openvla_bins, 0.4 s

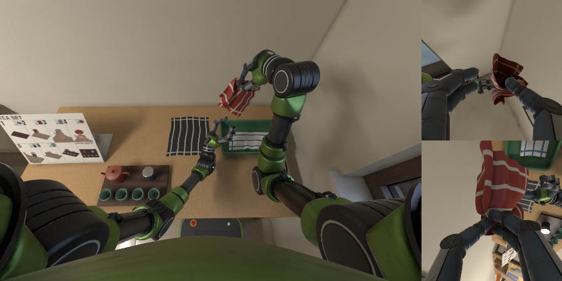R 111 -209 587, -35 1 94, 5 100 1, 0, tips 0 -6 146, 12 4 147, -12 4 146. L 80 -74 751, 61 -64 -47, -48 -77 43, 40, tips 0 29 145, 12 -28 147, -12 -28 147. Base. Camera 1655, 0 -48 -88

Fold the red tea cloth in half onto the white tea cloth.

128 128 128 128 128 128 1 128 128 128 128 128 128 128 128 128 141 115 119 128 128 128 76 128 128 128 128 128 128 128 129 128 128 128 128
